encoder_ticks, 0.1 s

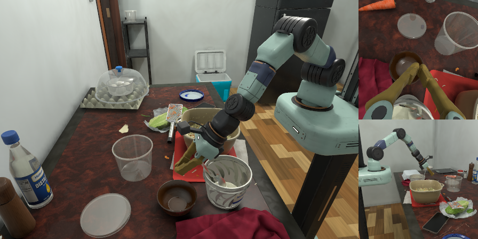R joints -27 50 94 -82 18 -71, 491 143 864, 61 -3 -79, -10 -99 -4, 0. Torso joints 708. Camera 534 583 1281, -8 -85 -51, -100 10 -1
1743,2614,3116,1119,2249,1242,0,708

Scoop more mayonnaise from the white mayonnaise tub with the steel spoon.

1759,2629,3062,1425,2245,924,0,708
